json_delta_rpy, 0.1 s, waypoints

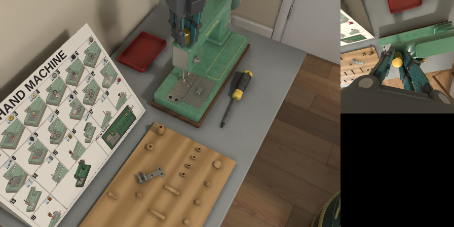R 893 -39 232, 0 0 -100, -68 -73 0, 23. Base. Camera 727 605 840, 17 -54 -82, -96 -29 -1

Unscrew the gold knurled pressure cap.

{"arm": {"position": {"x": -1.3, "y": -0.5, "z": 3.1}, "rotation": {"roll": 0.5, "pitch": 0.1, "yaw": 21.0}, "grip": 0.12}, "base": {"forward": -0.1, "left": 0.0, "turn_left": 0.0}}
